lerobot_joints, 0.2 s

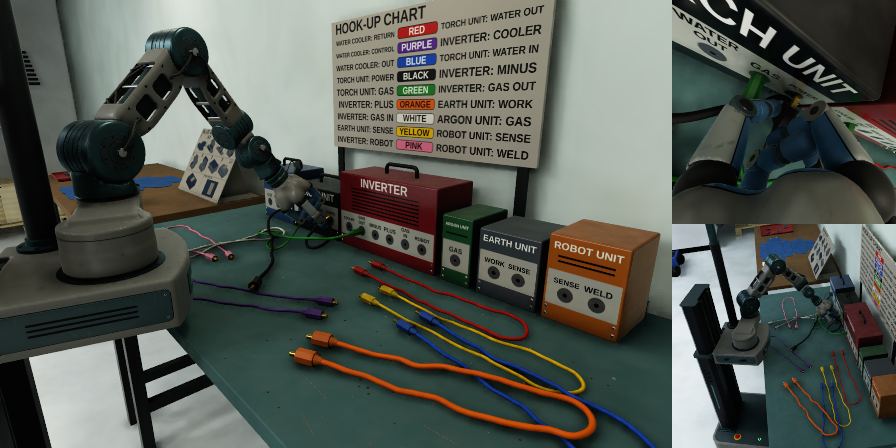R joints -91 56 40 110 22 -3 120, 543 345 61, 64 -2 -77, -2 -100 1, 18, tips 0 -18 159, -14 0 124, 0 19 159, 24 0 96. Torso joints 594. Base. Camera 138 -742 391, 37 88 -28, 92 -39 -2
{"j1.pos": -91.0, "j2.pos": 56.4, "j3.pos": 39.6, "j4.pos": 109.9, "j5.pos": 22.5, "j6.pos": -3.1, "j7.pos": 119.6, "grip.pos": 11, "thumb_x.pos": 0.0, "thumb_y.pos": -17.6, "thumb_z.pos": 159.3, "index_x.pos": -13.9, "index_y.pos": 0.0, "index_z.pos": 124.5, "middle_x.pos": 0.0, "middle_y.pos": 19.5, "middle_z.pos": 158.7, "ring_x.pos": 23.6, "ring_y.pos": 0.0, "ring_z.pos": 95.6, "t1.pos": 594.4, "forward.pos": 0.0, "left.pos": 0.0, "turn_left.pos": 0.0}

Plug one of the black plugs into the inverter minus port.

{"j1.pos": -90.7, "j2.pos": 56.0, "j3.pos": 40.2, "j4.pos": 109.1, "j5.pos": 22.5, "j6.pos": -3.4, "j7.pos": 119.3, "grip.pos": 2, "thumb_x.pos": 0.0, "thumb_y.pos": -16.6, "thumb_z.pos": 155.3, "index_x.pos": -15.2, "index_y.pos": 0.0, "index_z.pos": 122.1, "middle_x.pos": 0.0, "middle_y.pos": 9.9, "middle_z.pos": 154.4, "ring_x.pos": 23.4, "ring_y.pos": 0.0, "ring_z.pos": 98.3, "t1.pos": 594.3, "forward.pos": -0.1, "left.pos": 0.0, "turn_left.pos": 0.0}
